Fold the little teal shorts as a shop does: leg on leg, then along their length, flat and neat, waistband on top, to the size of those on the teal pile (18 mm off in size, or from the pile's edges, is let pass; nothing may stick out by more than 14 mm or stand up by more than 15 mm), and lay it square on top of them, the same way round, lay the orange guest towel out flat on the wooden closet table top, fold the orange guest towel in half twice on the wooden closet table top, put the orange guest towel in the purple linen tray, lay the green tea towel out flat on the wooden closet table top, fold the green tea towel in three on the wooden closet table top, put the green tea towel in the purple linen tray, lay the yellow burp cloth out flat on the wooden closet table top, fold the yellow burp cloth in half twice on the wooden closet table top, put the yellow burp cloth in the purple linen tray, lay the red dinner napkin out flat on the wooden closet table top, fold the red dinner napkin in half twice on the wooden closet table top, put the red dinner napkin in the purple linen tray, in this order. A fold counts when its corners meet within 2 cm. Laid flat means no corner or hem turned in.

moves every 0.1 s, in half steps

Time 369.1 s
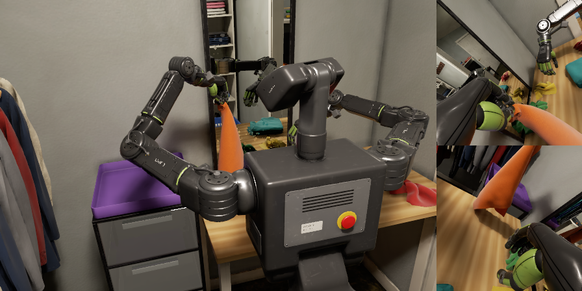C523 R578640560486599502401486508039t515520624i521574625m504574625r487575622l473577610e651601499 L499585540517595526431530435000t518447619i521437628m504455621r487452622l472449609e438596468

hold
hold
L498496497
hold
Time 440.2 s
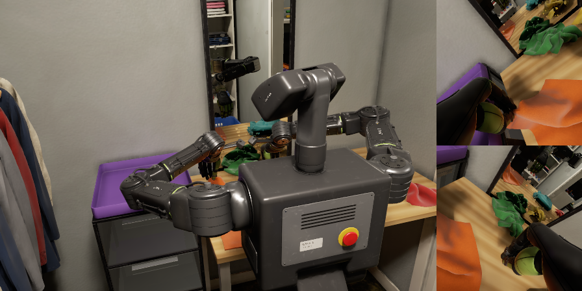C523 R541655540499600504481496598000t514545624i521550626m504550626r487551621l472553610e621596499 L489656530499600504520504402000t512455622i521443627m504443626r488452621l473450610e437622455

R513490446501500502500e521490492 L514490448
R513494446t502507498i500496498e517490493 L514494448
R513498443t502508498i500495498m500498499 L513498446500500500500
R513502443502502499500t502509497m500497498 L513502446
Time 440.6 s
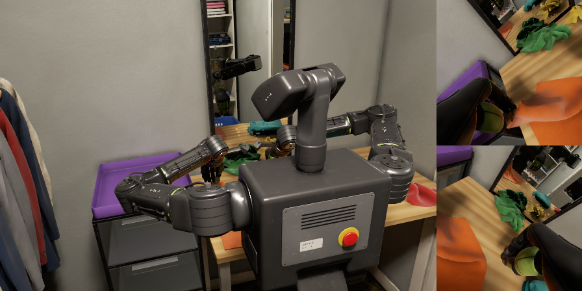C523 R544654527499600506481494598000t514546624i522550625m503550625r487551621l472553610e626595497 L492656518499600505519505402000t512455622i521443627m504443626r488452621l473450610e433624451

R514506445i499495498 L514504448502502499500
R516508444t501506497i499496498m501498498 L514506448
R517510445500500500500t501507498i499495498m501498499 L513508446501500502500
R514512448t502510496i499493497m501497498e506502498 L514514448e495506489
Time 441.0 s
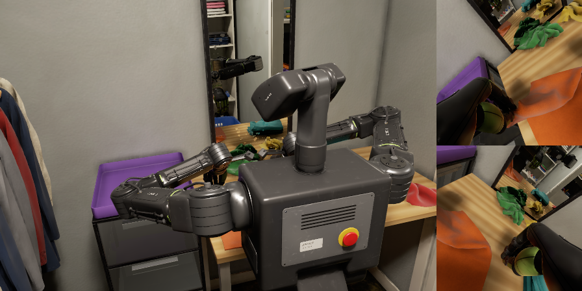C523 R547656517499600506482494598000t514546623i521550625m504551625r487551621l472553610e628596496 L494658508499600506519506402000t512455622i521443627m504443626r488452621l473450610e431625448

R512516449500500500500t502513495i499492497m500496498 L515518449e495508489
R512520452t502510496i499493497m500496498 L513520451500502500500e495512489
R513526451502500499500 L513522453502502499500e496516488
R512526452 L511524455
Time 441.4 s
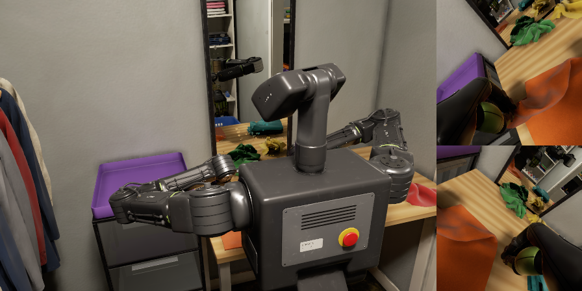C523 R550661507499600507482493598000t514547623i521550625m504551625r487551621l472553610e628598496 L497662498499600507518507402000t512455622i521443627m504443626r488452621l473450610e430628445

R510528456501502502500 L511528457
R508536457501502502500t502510496 L511536457501500502500
R507542458 L510538460
R507544462502500499500e483530507 L511540465501502502500e501516492
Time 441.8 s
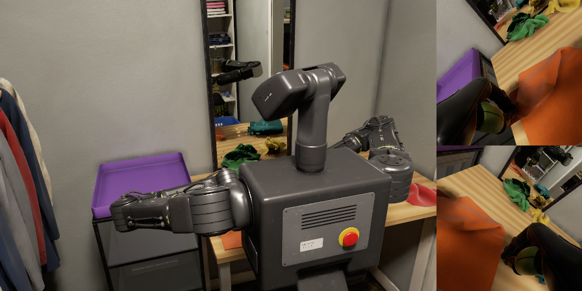C523 R551670498498600508483492598000t514547623i521550625m504551625r487551621l472553610e626605497 L499670490498600508518508402000t512455622i521443627m504443626r488452621l473450610e430633443

R508544470e484530505 L510542470e501524484
R506546474503500500500e485536503 L508544477e501530482
R506550478e488540501 L507546480502500499500e501528482
R507552482e490540500 L504548482503500500500e500526483
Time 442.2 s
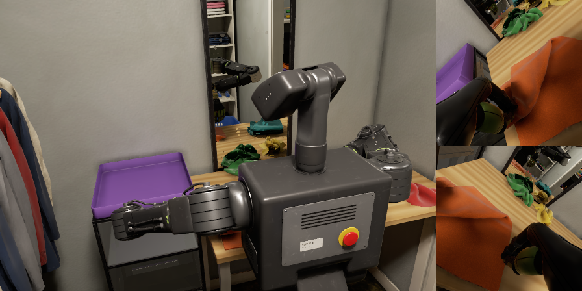C523 R553680493498600510483490598000t514547623i521550625m504551625r487551621l472553610e623612498 L501680485498600509517509402000t512455622i521443627m504443626r488452621l473450610e431638439

R505548486e492536499 L502546486e500522483
R503540490503502500500e492530499 L500540490503502500500e501516484
R501530494 L501526494
R500516497 L500512497
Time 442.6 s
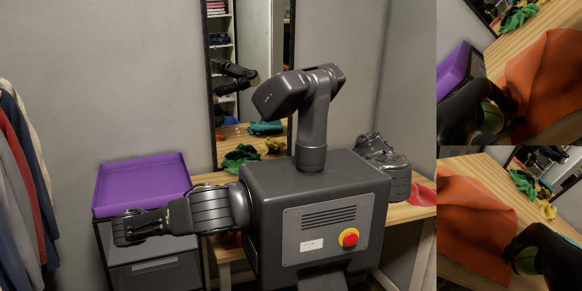C523 R553689492498599511484489598000t514547623i521550625m504551625r487551621l472553610e621619498 L501688484498599511516511402000t512455622i521443627m504443626r488452621l473450610e431642436

L500504497
R502498499
hold
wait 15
R498486501
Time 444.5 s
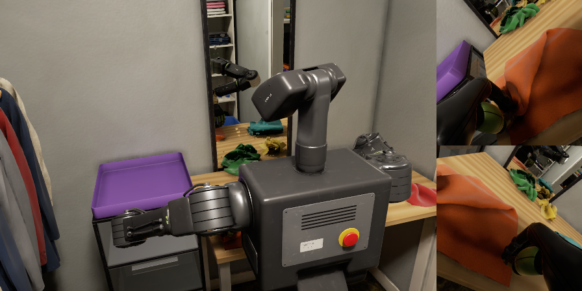C523 R553689492498599511484489598000t514547623i521550625m504551625r487551621l472553610e621619498 L501688484498599511516511402000t512455622i521443627m504443626r488452621l473450610e431642436

R498472504
R496456508
R494448509500498500500t502507497i499494498e505462504
R492456513499494498500t502508497
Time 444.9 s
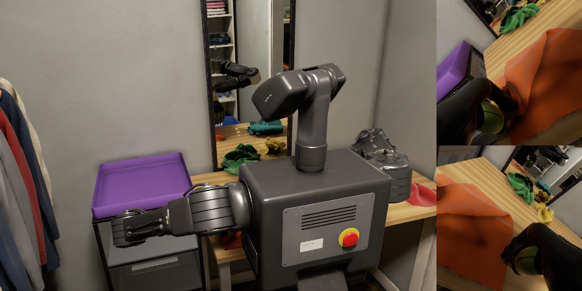C523 R552681493498599511483489598000t514547623i521550625m504551625r487551621l472553610e622614498 L501688484498599511516511402000t512455622i521443627m504443626r488452621l473450610e431642436

R489472515499488498500t502509496i499493497
R487484517499478498500t502505498i499496498m501499499r500501500l500502500
R486488515499470498500t501496500i500503500m500503500r500504500l500504500
R485490516499468498500t501488501i500511501m500508500r500508500l500507500
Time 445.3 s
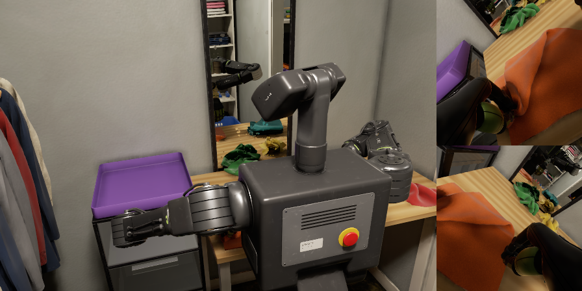C523 R549676497498600509469490595000t514546623i521551625m504552625r487552621l472555610e626608497 L501688484498599511516511402000t511455622i521443627m504443626r488452621l473450610e431642436

R481490519499468498500t501490501i500507500m500506500r500506500e522472493
R481492521499468498500t501489501i500507500m500507500r500506501l500506500e520470493
R481492521499466498500t500493501i500504500m500505500r500505501l500506500e517472493
R479492523497466500500t500495500i500504500m500505500r500505500
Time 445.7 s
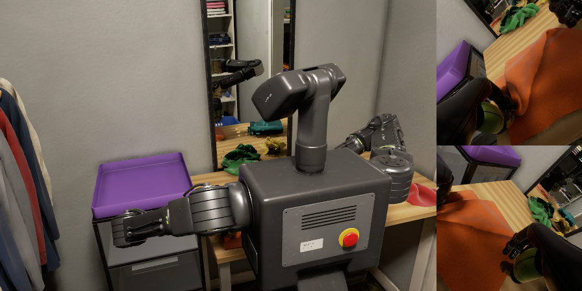C523 R545675501498600508446492584011t515534624i521560625m504560625r487560622l472563610e630602496 L501688484498599511516511402000t511455622i521443627m504443626r488452621l473450610e431642436

R478488524497466500500t500495500i500504500m500505500r500505500l500505500
R475492523499468498500i500503500
R472492523499468498500t500496500i500504500m500504500r500504500l500504500
R469492522499466498500
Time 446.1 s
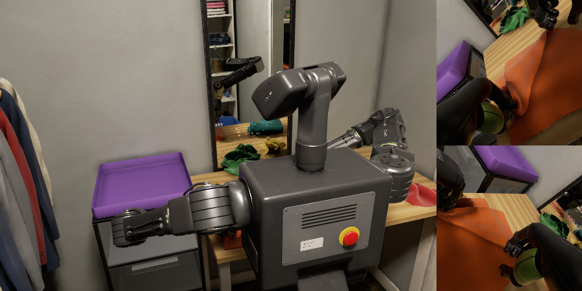C523 R540674507498600505427495568021t515529624i521565625m504565625r487566622l472568610e630597496 L501688484498599511516511402000t511455622i521443627m504443626r488452621l473450610e431642436

R469494522499466498500t500496500i500504500m500503500r500503500l500503500e476468505
R468496524499468498500m500502500e468464506
R467496526499468498500t500496500i500504500m500504500r500504500l500504500
R464494529499468498500m500503500e455468510
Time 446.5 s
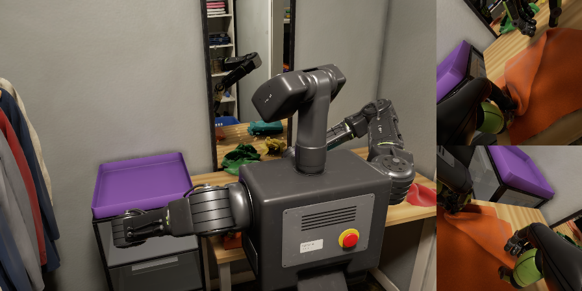C523 R533673512498600504413497548029t515525624i521569625m504569625r487569622l472571610e623590497 L501688484498599511516511402000t511455622i521443627m504443626r488452621l473450610e431642436

R461496528499468498500t500496500i500504500m500504500r500504500l500504500e450476509
R460496530499468498500e448484511 L503502498
R461498531499468498500t500496500i500503500m500503500r500503500l500503500e458508511
R458492533500468500500i500502500e471536514
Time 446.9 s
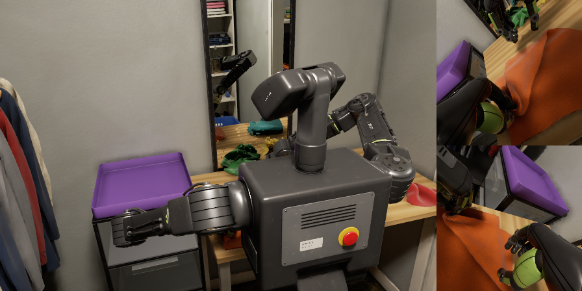C523 R524672519499600502404498527037t515521624i521573625m504573625r487573622l472575610e612587499 L501688484498599511516511402000t511455622i521443627m504443626r488452621l473450610e431642436

R458498531499466498500t500496500i500503500m500504500r500504500l500504500e476562515
R456496532499466498500e468568514
R456500532499466498500t500497500i500503500m500503500l500503500e454566511
R462498526498472501500
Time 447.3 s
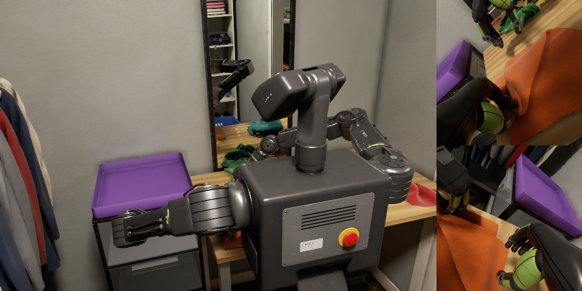C523 R514673527500600500400500502044t515517624i521576625m504577625r487577622l472579610e605600502 L501688484498599511516511402000t511455622i521443627m504443626r488452621l473450610e431642436

R472496516498478501500
R486498508500488500500
hold
hold
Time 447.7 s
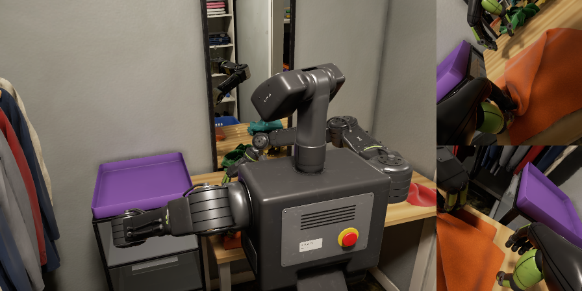C523 R510672529500600500400500492046t515516624i521577625m504577625r487577622l472580610e600605503 L501688484498599511516511402000t511455622i521443627m504443626r488452621l473450610e431642436

hold
hold
hold
R503498500
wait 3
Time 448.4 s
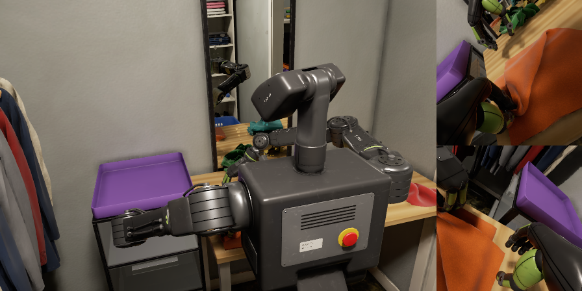C523 R510672529500600500400500492046t515516624i521577625m504577625r487577622l472580610e600605503 L501688484498599511516511402000t511455622i521443627m504443626r488452621l473450610e431642436

R486514498502502499500
R469532498
R454550499500504497500
R453556500
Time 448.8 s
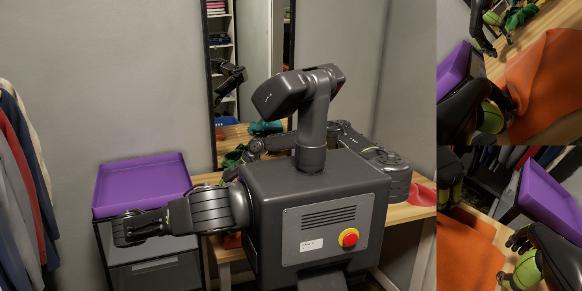C523 R504679530501600500400501494046t515516624i521577625m504577625r487577622l472580610e593609502 L501688484498599511516511402000t511455622i521443627m504443626r488452621l473450610e431642436

R469550498502504499500e454530494
R489540498e476520495
R500530497
R505526496
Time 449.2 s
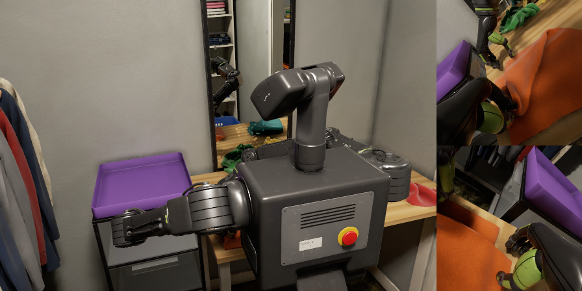C523 R500689529502600501400502496046t515516624i521577625m504577625r487577622l472580610e587616501 L501688484498599511516511402000t511455622i521443627m504443626r488452621l473450610e431642436

R503518498
R502514499
R502506499
R502500499
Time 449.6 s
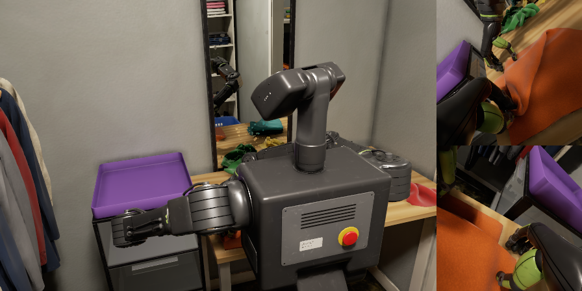C523 R500692530502600501400502496046t515516624i521577625m504577625r487577622l472580610e586617501 L501688484498599511516511402000t511455622i521443627m504443626r488452621l473450610e431642436

Rt500501500i500499500r500496500l500496499
Rt500506500i500497500m500499500r500495500l500494499
R503502498t500505500i500495500m500495500r500497500l500498500
R506502498t500504500i500498500m500499500r500497500l500498500
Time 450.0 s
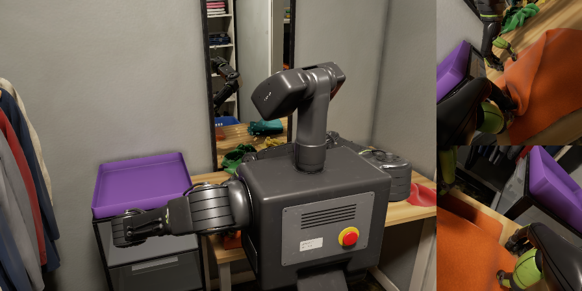C523 R500692530502600501400502496041t515518624i521574625m504575625r487573622l472576609e586617501 L501688484498599511516511402000t511455622i521443627m504443626r488452621l473450610e431642436

R506502498t501509499i500496499m500498500r500497500l500497500
R509500499t500504500i500496500m500495500
R509500499t500504500i500495500m500495500r500496500l500495500
R509500499t500503500m500495500
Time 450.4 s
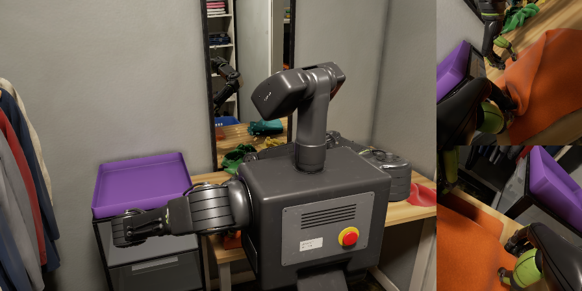C523 R501692530502600501400502496032t515523624i521569625m504570625r487569622l472571609e587617501 L501688484498599511516511402000t511455622i521443627m504443626r488452621l473450610e431642436

R512502499t500503500i500495500m500495500r500495500l500495500
R513502501i500495500m500495500
R512502499t500504501i500495500m500495500r500495500l500495500
R513502498t500501501i500495500m500495500
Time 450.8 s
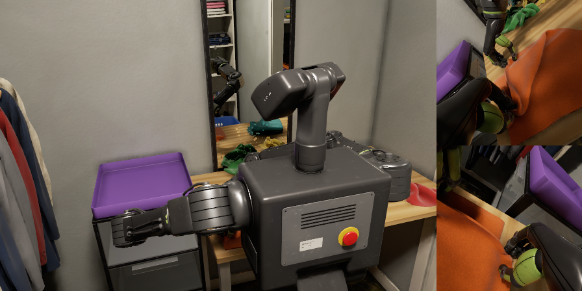C523 R503692530502600501400502496020t515529624i521564625m504565625r487563622l472565609e589617501 L501688484498599511516511402000t511455622i521443627m504443626r488452621l473450610e431642436

R513502498t500506501i500495500m500495500r500495500l500495500
R512502499t500502501i500495500m500495500
R512502499t500502501i500494500m500495500r500494500l500495500
R510504500t500504500m500495500
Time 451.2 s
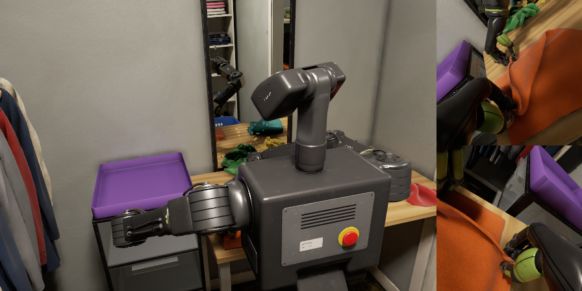C523 R505692530502600501400502496008t515535624i521559626m504559626r487558622l472560609e591617501 L501688484498599511516511402000t511455622i521443627m504443626r488452621l473450610e431642436

R509504499t500502500i500498500m500499500r500496500l500496500
Rt500506498i500494498m500498499r500494500l500494500
Rt501512496i499490497m501496498l500494500
Rt501516495i499488496m501494498
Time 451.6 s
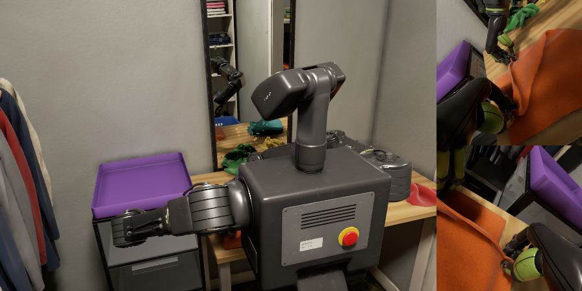C523 R505692530502600501400502496004t515538624i521557626m504557625r487552622l472554609e591617501 L501688484498599511516511402000t511455622i521443627m504443626r488452621l473450610e431642436

Rt501515495
hold
Rt501515494i499489496m500494498r500499500l500499500
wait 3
R506496498
R507490500
